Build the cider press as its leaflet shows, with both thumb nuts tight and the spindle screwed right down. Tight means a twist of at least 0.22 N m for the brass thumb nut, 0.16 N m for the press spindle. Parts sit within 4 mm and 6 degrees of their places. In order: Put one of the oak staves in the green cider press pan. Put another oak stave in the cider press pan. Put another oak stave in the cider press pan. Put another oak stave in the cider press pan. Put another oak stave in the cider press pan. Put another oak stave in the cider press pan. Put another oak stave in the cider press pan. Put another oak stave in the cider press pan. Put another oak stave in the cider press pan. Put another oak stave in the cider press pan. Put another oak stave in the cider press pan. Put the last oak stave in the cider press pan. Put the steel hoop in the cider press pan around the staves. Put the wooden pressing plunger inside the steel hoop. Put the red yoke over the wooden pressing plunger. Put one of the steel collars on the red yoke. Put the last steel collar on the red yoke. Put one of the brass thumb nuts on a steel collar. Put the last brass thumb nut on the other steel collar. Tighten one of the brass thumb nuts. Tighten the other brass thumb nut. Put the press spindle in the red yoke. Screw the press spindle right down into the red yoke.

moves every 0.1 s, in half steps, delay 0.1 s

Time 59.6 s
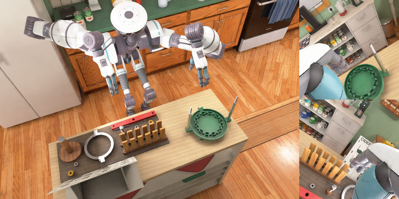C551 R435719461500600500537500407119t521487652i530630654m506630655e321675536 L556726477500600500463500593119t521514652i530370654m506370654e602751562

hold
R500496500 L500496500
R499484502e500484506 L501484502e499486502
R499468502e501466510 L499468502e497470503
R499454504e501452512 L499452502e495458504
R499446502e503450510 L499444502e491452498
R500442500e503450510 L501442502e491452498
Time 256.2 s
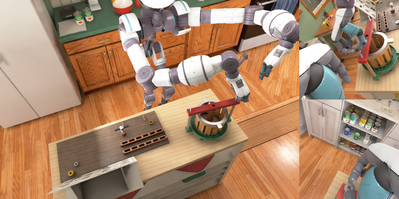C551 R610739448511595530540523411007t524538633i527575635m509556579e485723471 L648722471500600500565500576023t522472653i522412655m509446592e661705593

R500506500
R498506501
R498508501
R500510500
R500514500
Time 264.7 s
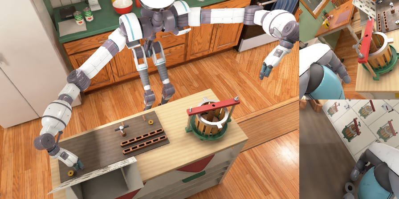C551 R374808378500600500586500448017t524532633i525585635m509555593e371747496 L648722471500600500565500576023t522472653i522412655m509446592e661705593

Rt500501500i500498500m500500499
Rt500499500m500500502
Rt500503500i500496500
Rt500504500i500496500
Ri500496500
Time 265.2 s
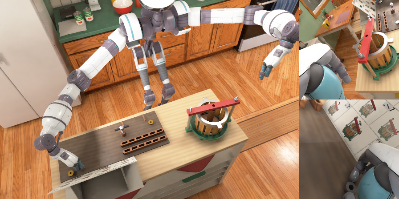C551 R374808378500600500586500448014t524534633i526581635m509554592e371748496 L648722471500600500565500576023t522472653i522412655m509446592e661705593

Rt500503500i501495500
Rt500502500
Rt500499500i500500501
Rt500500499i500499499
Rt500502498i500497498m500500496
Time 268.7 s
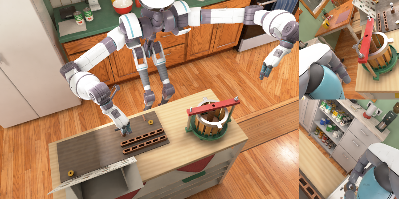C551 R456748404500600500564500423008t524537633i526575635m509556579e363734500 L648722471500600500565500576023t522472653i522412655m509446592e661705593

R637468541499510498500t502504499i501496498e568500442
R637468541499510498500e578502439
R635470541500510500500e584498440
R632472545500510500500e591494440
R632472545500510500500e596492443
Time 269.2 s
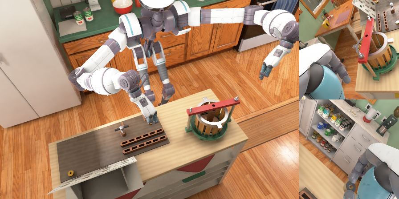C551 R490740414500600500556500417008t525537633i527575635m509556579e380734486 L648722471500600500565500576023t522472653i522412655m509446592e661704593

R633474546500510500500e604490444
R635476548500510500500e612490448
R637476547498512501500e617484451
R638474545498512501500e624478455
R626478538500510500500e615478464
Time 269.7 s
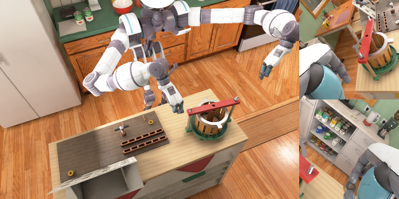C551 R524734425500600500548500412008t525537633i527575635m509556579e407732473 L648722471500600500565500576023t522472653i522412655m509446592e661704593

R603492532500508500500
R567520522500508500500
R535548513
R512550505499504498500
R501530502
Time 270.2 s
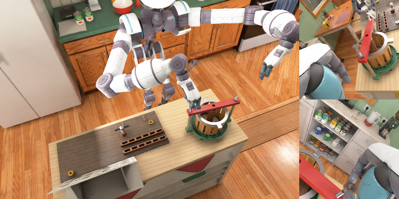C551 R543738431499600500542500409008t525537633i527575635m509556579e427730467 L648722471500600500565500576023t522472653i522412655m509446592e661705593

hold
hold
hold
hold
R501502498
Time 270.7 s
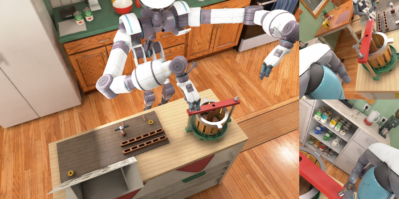C551 R543740432500600500541500409008t525537633i527575635m509556579e427733467 L648722471500600500565500576023t522472653i522412655m509446592e661705593

R501506498502500499500
R501508498
R500508500502500499500
R500506500
R501508502
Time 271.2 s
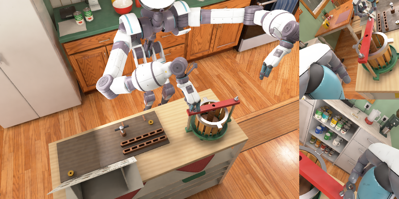C551 R543741431501600501541501409008t525537633i527575635m509556579e427734467 L648722471500600500565500576023t522472653i522412655m509446592e661705593

R500512500
R498516501
R498524501
R500528500
R502528499
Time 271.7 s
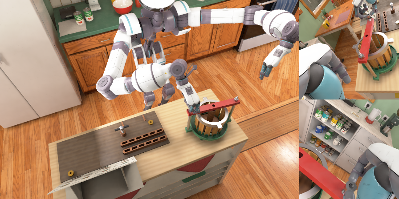C551 R543745431501600501541501409008t525537633i527576635m509556579e426735468 L648722471500600500565500576023t522472653i522412655m509446592e661705593

R502522501
R501516502
R502510501
R502508501e496498501
hold
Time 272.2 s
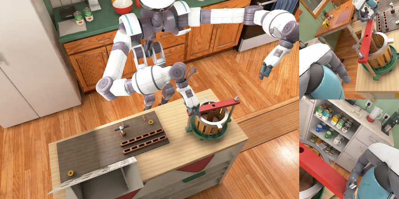C551 R543750431501600501541501409008t525537633i527576635m509556579e425738468 L648722471500600500565500576023t522472653i522412655m509446592e661705593

hold
hold
hold
Rt500502500i500498499
Rt500501500i500499500
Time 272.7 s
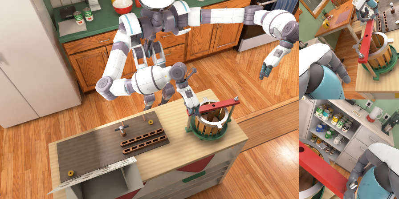C551 R543750431501600501541501409008t525537633i527576635m509556579e425738468 L648722471500600500565500576023t522472653i522412655m509446592e661705593

Rt500499500i500501500
hold
Rt500498500i500501500
Ri500501500
Rt501494502i500505500m500500501
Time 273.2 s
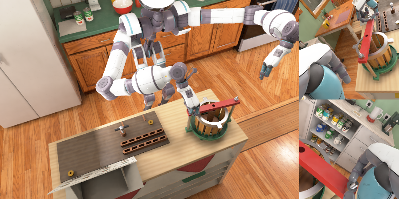C551 R544750431501600501541501409011t524536633i527577635m509556579e425738468 L648722471500600500565500576023t522472653i522412655m509446592e661705593

Rt500496500i499506500m500499506
Rt500498500m500500507
Rm500500507
R500498500t500499500i500503500m500500507
R500494500i500503500m500499506
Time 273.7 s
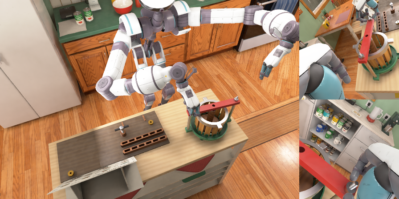C551 R544750431501600501541501409017t524532634i526583635m509555587e425738468 L648722471500600500565500576023t522472653i522412655m509446592e661705593

R500476500m500499505
R500448500
R497428503500504500500t499497500i499502500
R488426508500512500500t500495500i499504500
R472450510500520500500
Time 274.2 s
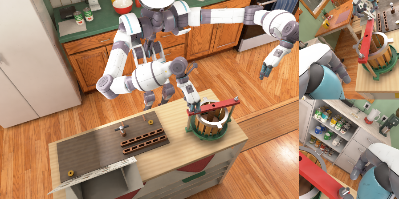C551 R543739432501600501539501408021t524529634i525587635m509554593e427734467 L648722471500600500565500576023t522472653i522412655m509446592e661705593

R450484513500524500500e472484504
R424520518501526502500e441504511
R400540527501530502500e412502520
R385554534501532502500e394496529
R379556536501534502500e384484536
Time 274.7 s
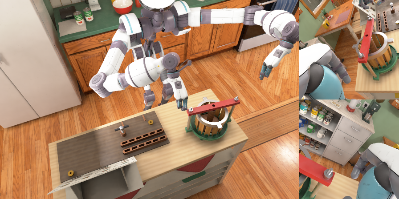C551 R526740437501600500518500402026t524526634i525590636m509554593e417731469 L648722471500600500565500576023t522472653i522412655m509446592e661705593

R382562537501534502500e389484541
R385568536501536502500e402500543
R393580534502536501500e415518544
R400596529502538501500e423530543
R412608528503540503500
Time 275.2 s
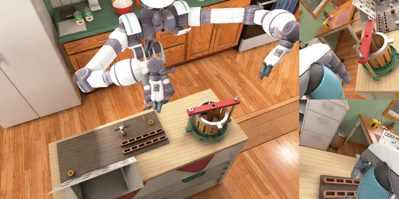C551 R498757446501600500487500401026t524526634i525590636m509554593e390730480 L648722471500600500565500576023t522472653i522412655m509446592e661704593

R430612525501540504500
R452620522501538502500
R471628515501538502500e499552511
R486616508501532502500e511546503
R497592503501522502500
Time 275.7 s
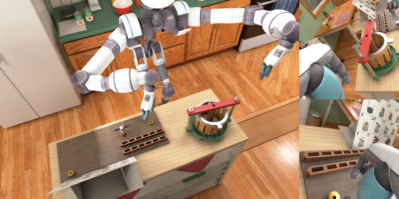C551 R484787451501600500455500411026t524526634i525590636m509554593e381742487 L648722471500600500565500576023t522472653i522412655m509446592e661705593

R501558502501512502500
R502526501
hold
hold
hold
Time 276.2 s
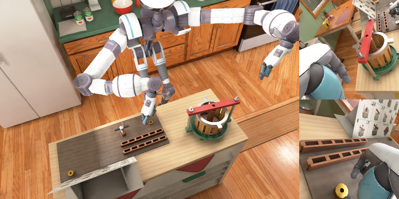C551 R484797451500600500448500414026t524526634i525590636m509554593e384748487 L648722471500600500565500576023t522472653i522412655m509446592e661705593

R501518498
R501536496
R501542496
R501534498
R500528500
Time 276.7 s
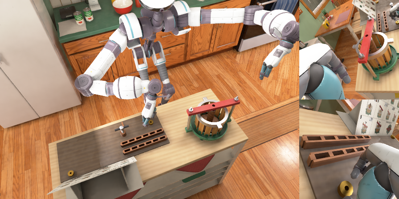C551 R484803450500600500448500414026t524526634i525590636m509554593e384750488 L648722471500600500565500576023t522472653i522412655m509446592e661705593

R501524502t499502500i500498500e499504502
R500516500t500503499i501498499e498500501
R500508500t500502500i500498500
R500504500t500502499i500498499
Rt500501500i499500500
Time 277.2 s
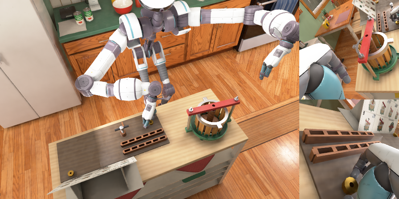C551 R484807451500600500448500414023t524528633i525588635m509554593e384752488 L648722471500600500565500576023t522472653i522412655m509446592e661705593

Ri500498500
Rt500503500i501495500
Rt500504500
Rt500504500i501495500
Rt500503500i500502500
Rt500499500i500499500
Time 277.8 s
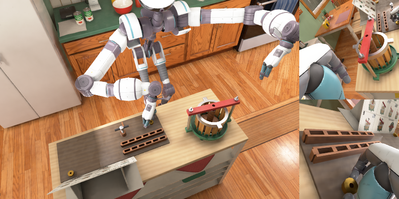C551 R484807451500600500448500414016t524532633i526583635m509554593e384752488 L648722471500600500565500576023t522472653i522412655m509446592e661705593

Rt500501499i500496499m500500498
Rt501504498i501493498m500499496
Ri501494498
Rt500507498i501493498m500500496
R500500500m500500496
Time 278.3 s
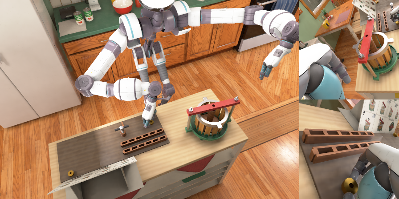C551 R484807451500600500448500414014t525533633i526581635m509553589e384752488 L648722471500600500565500576023t522472653i522412655m509446592e661705593

Rm500500496
Rt501506498m500500496
Rm500500496
R499496498
R499488498m500500497
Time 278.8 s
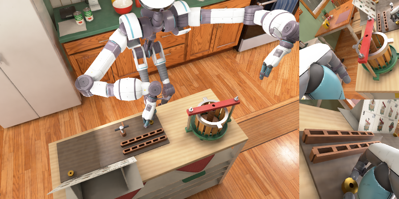C551 R484807451500600500448500414014t524534633i526581635m509554583e384752488 L648722471500600500565500576023t522472653i522412655m509446592e661705593

R499480498
R500476500m500501498
R500460500500496500500
R501434502500492500500
R507402502500486500500m500501499e495454491
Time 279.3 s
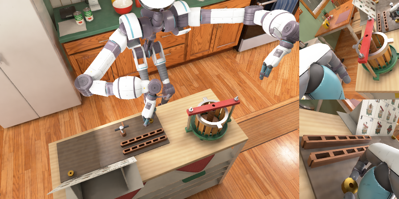C551 R484801450500600500450500414014t524534633i526582635m509555580e384750488 L648722471500600500565500576023t522472653i522412655m509446592e661705593

R517376501500480500500e502444485
R535364500500476500500e518444476
R555372503500474500500e538452468
R578386508500472500500e565458458
R596400513501472502500e583464450
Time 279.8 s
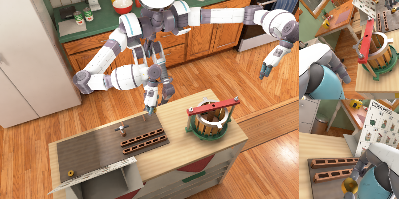C551 R492770451500600499467500406014t524534633i526582635m509555579e386738483 L648722471500600500565500576023t522472653i522412655m509446592e661704593

R613418517502474499500e597448448
R627438519502476499500e600412452
R633454519500476500500e599382460
R637460518500476500500e596362472
R635462512499478498500e601384481
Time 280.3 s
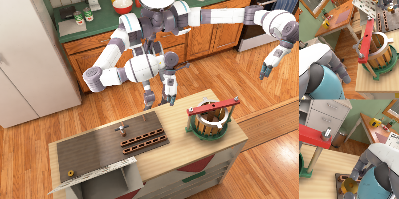C551 R522754455499600500489500401014t524534633i526582635m509555579e410720471 L648722471500600500565500576023t522472653i522412655m509446592e661705593

R635458506499478498500e608422485
R636460502501478498500e611462486
R637460497501478496500e610478491
R639460492499478496500e611480494
R642460485499478496500e613480502
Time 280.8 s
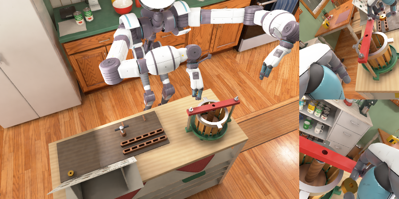C551 R556743456499600501508501400014t524534633i526582635m509555579e438702467 L648722471500600500565500576023t522472653i522412655m509446592e661705593

R643464483499478498500e612484506
R644464478499476496500e614486512
R641466475499476496500e611488517
R634466473499478496500e609488522
R617472474497480497500
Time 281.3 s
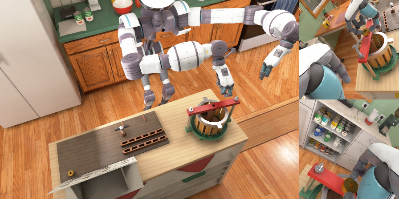C551 R592734451498600501527502404014t524534633i526582635m509555579e467696469 L648722471500600500565500576023t522472653i522412655m509446592e661705593

R596488478497482497500
R564518485499484496500
R533544492499488496500
R509550495499492496500
R499532496
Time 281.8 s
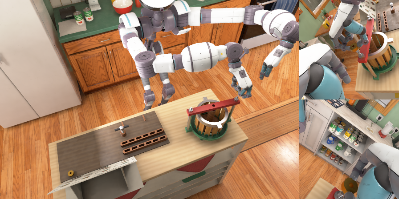C551 R610736448499600501540501408014t524534633i526582635m509555579e485698473 L648722471500600500565500576023t522472653i522412655m509446592e661704594

hold
hold
Rt500505499i501492497
hold
R498500499
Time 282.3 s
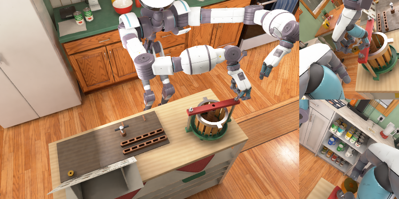C551 R610738448500600500541500409014t524534633i526581635m509555579e483701472 L648722471500600500565500576023t522472653i522412655m509446592e661704593

R494502500498500501500
R494504502
R499506502
R501506502e500498500
R501508502e500498500
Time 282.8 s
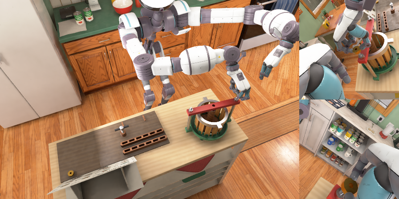C551 R609740448500600499541500409015t524533634i526581635m509555579e483701472 L648722471500600500565500576023t522472653i522412655m509446592e661704593

R500508500e496500499
R500508500
R498510501
R501508502
R501510502
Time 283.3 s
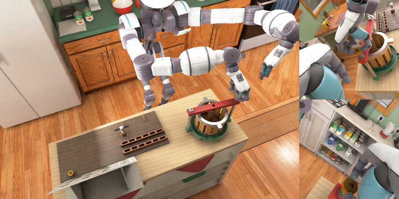C551 R609742448499600499541500409015t524533634i526581635m509555579e482701472 L648722471500600500565500576023t522472653i522412655m509446592e661705593

R502514499
R500512500
R501510502
R501504502
hold
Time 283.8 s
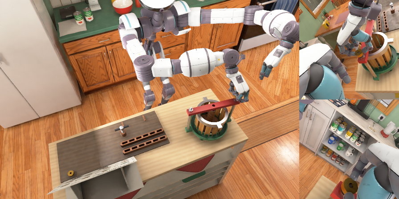C551 R609745448499600499541500409015t524533634i526581635m509555579e482703471 L648722471500600500565500576023t522472653i522412655m509446592e661705593

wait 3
R501500502t501503499i501496499
Rt501500500i500499500
Rt500499500i500501500
hold
Rt500498500i500501500
hold
Rt500494501i499505499m500500501
Rt500496500i499506499m500499506
Rt500498499m500500507
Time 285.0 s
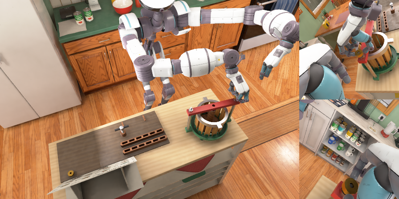C551 R609745448500600499541500409022t524529634i525586635m509555579e483703471 L648722471500600500565500576023t522472653i522412655m509446592e661705593

Ri500501500m500500507
R499498498t501498499i500502500m500500507
R500494500i500501500m500499506
R499476498m500500505
R499446498500502500500m500500503
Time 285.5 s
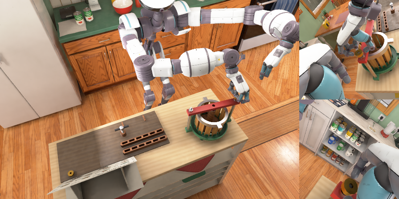C551 R609744448499600499541500409026t524526633i525590635m509554591e483703472 L648722471500600500565500576023t522472653i522412655m509446592e661705593

R485430492500506500500e495458506
R465438487500512500500
R435462477500518500500
R406490469500520500500e426494482
R382508460500520500500e401504477
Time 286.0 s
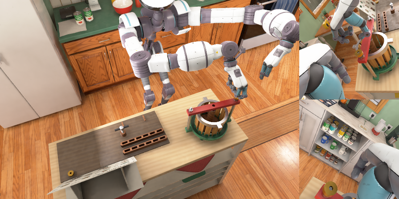C551 R601731445500600499532499405026t525526633i525590635m509554593e479696472 L648722471500600500565500576023t522472653i522412655m509446592e661704594

R367518454500520500500e391510478
R367518452502522499500e387510483
R369520451502522501500e397510489
R373518452501522502500e400512494
R374518454501522502500e399514498
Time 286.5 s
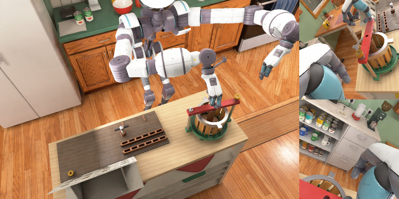C551 R568735434501600499515499401026t525526633i525590635m509554593e452698467 L648721471500600500565500576023t522472653i522412655m509446592e661704593

R370518455501522502500e399514503
R367516452502522501500e396512508
R363518453502522501500e398514513
R363516453501524502500e401514517
R366514454501522502500e402512521
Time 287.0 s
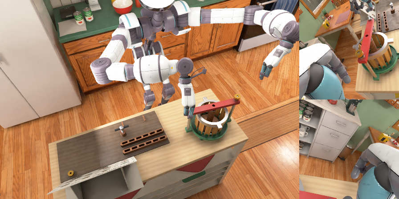C551 R535740422500600500496500400026t525526633i525590635m509554593e425702468 L648722471500600500565500576023t522472653i522412655m509446592e661704593

R366512456501522502500e403512524
R365512459501522502500e407512530
R365512460500522500500e412514532
R367514458500522500500e416514533
R367518454501522502500e423516535
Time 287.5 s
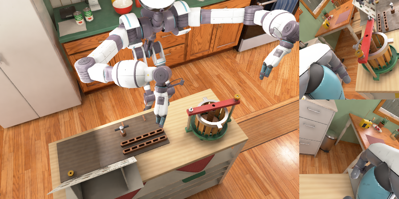C551 R501743412501600500476500403026t525526633i525590635m509554593e401705475 L648722471500600500565500576023t522472653i522412655m509446592e661705593

R369522451501522502500e432518532
R373520452501522502500e437518533
R374522454501522502500e439514535
R375514449498522501500e449508532
R375516449498522501500e453512531
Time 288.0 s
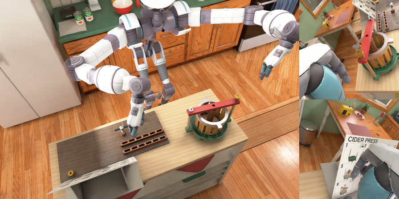C551 R469747400500600500458500409026t525526633i525590635m509554593e383710484 L648722471500600500565500576023t522472653i522412655m509446592e661705593

R373520450500522500500e457512529
R371518452500522500500e460510528
R368520455498524501500e459510531
R367520458498522501500e464512527
R367518458499522502500e468510526
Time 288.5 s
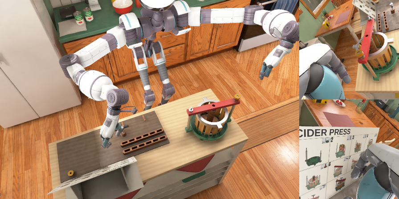C551 R436752388500600500441500419026t525526633i525590635m509554593e372712492 L648722471500600500565500576023t522472653i522412655m509446592e661704593

R368512455499522502500e475508522
R367512452498522501500e482506516
R364516450498522501500e490506507
R366518450498522501500e495506504
R375528451498524501500e503508497
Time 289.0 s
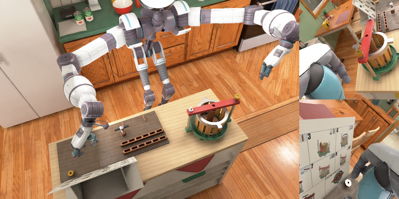C551 R402756377500600501427501432026t525526633i525590635m509554593e366714497 L648722471500600500565500576023t522472653i522412655m509446592e661704593

R381546458499526502500e509512489
R393574463499528502500e514520485
R404598470499528502500e516528485
R426612474496528501500e521532479
R451628481499526502500e529540479
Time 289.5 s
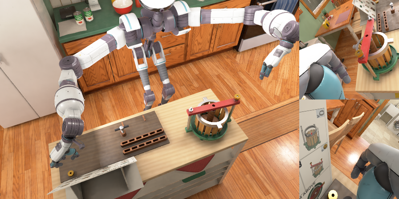C551 R374772367501600501413501450026t525526633i525590635m509554593e369718494 L648721471500600500565500576023t522472653i522412655m509446592e661705593

R476624488499522502500e531542476
R494600493499516502500
R502566499
R504528501498504501500
hold
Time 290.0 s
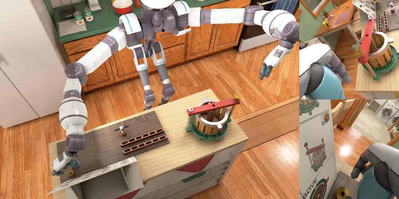C551 R369797365500600501407500463026t525526633i525590635m509554593e375727489 L648722471500600500565500576023t522472653i522412655m509446592e661705593

hold
hold
hold
hold
hold
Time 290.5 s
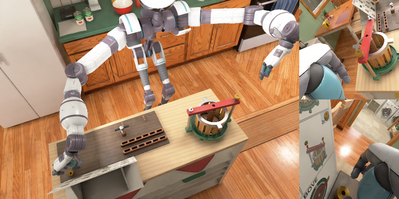C551 R369797365500600500407500464026t525526633i525590635m509554593e375727489 L648722471500600500565500576023t522472653i522412655m509446592e661705593

R502500499
hold
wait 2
R501518502
R501536504
R499542504
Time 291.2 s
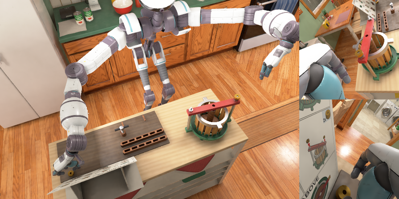C551 R369799366500600500407500464026t525526633i525590635m509554593e375728489 L648722471500600500565500576023t522472653i522412655m509446592e661705593

R498534501
R498528501
R500524500t500501500i500498500
R498516501
R498510501t500503500i501497499m500500498
